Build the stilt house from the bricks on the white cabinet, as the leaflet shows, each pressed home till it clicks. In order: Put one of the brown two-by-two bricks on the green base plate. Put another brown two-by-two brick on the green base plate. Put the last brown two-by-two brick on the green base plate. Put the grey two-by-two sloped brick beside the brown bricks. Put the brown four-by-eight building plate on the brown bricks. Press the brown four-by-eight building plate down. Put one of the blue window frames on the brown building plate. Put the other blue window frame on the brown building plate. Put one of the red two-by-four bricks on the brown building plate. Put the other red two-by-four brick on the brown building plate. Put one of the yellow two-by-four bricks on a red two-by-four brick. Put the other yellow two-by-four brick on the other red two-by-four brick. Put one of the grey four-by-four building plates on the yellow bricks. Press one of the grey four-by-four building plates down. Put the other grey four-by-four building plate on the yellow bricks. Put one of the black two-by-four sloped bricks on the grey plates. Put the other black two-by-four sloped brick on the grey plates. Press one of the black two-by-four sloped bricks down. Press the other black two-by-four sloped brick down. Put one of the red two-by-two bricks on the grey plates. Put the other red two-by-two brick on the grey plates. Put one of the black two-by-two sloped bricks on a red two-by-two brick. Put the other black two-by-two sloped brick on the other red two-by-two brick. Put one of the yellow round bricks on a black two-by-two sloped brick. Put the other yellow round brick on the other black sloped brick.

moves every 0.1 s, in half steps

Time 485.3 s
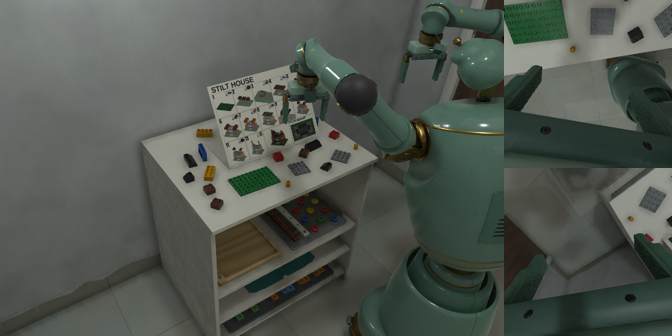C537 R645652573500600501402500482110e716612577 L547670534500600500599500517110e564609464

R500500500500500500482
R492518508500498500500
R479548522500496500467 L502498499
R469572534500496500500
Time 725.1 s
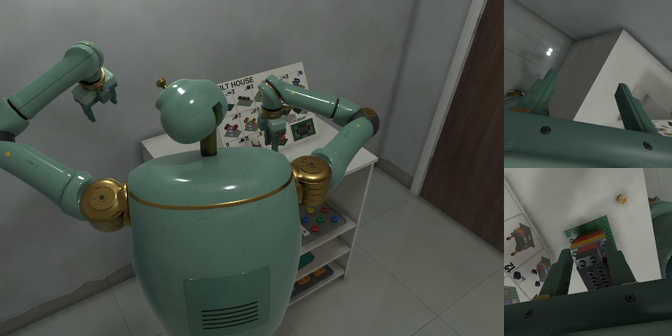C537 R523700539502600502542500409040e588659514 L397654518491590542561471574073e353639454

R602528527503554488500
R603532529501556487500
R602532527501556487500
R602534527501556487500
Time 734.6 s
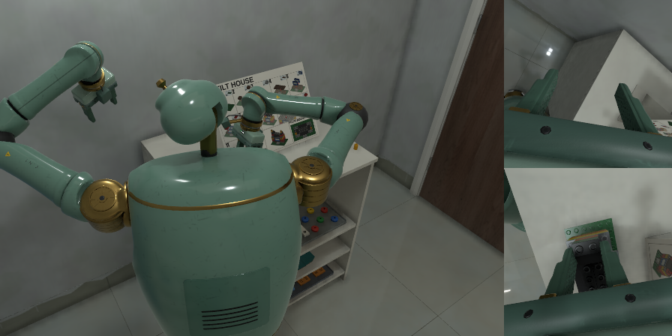C537 R497704523479597487445499584031e580657519 L397654517491590542561471574073e353639454

R502508499
R501500497
R501498497
hold
R501498497500500500500
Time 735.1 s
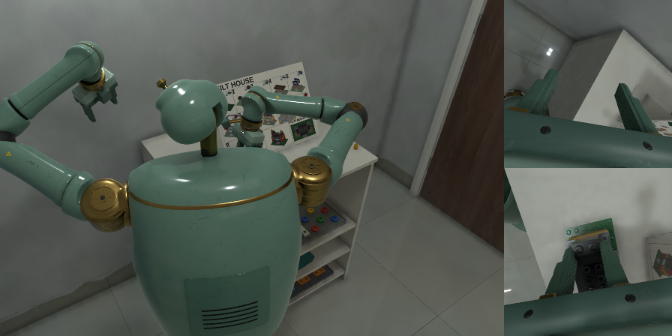C537 R498704523479597487445500584030e580657519 L397654518491590542561471574073e354639454

hold
hold
R500498500500500500514
R500498500500500500510
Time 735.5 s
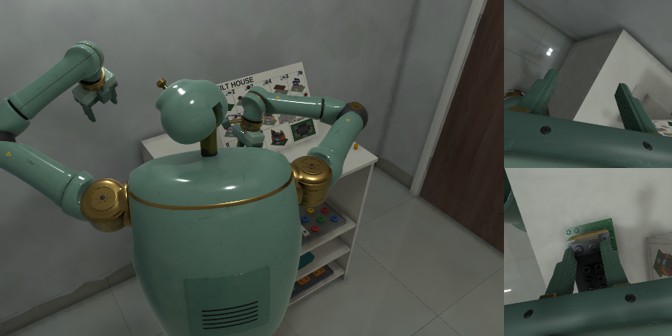C537 R498704523479597487445500584035e580657519 L397654518491590542561471574073e354639454

hold
hold
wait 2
R515472500501504497500
R534448502502508495500
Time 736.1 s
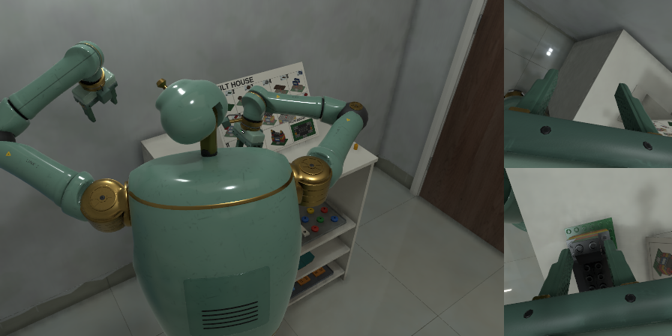C537 R499702523480597487446500584040e581656519 L397654518491590542561471574073e353639454

R568456505505514491500
R597484507506520489493e569484448
R613506507507522486500e579496436
R613516507507522486500e571500433
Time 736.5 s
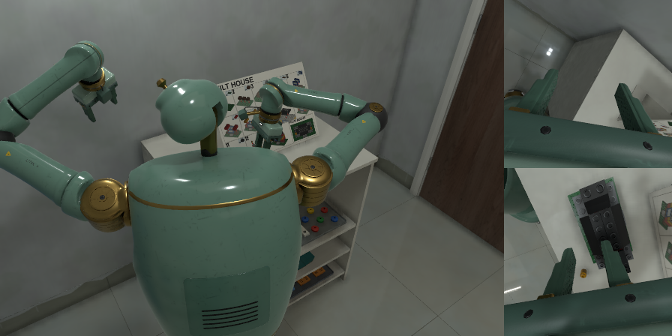C537 R516697524485599493457500590033e594652509 L397654518491590542561471574073e353639454

R604534506506522484500
R592554505504522485500
R570576504504522485500
R549588502504520485500
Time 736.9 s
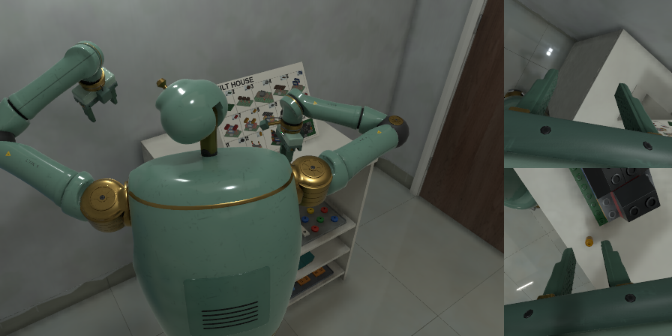C537 R534706525493600498470500596033e604656497 L397654518491590542561471574073e353639454

R527584501503516488500
R511566500502512490500
R504538498
hold
